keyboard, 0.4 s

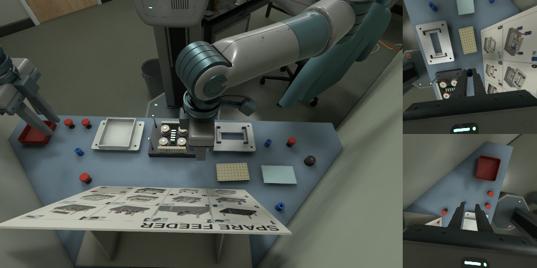R -402 451 329, 0 100 0, 0 0 100, 32. L 9 465 257, 0 100 0, -1 0 -100, 16. Base. Camera 578, 2 83 56, 100 -2 0

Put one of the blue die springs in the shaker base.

L> a85 r17 w31 x16
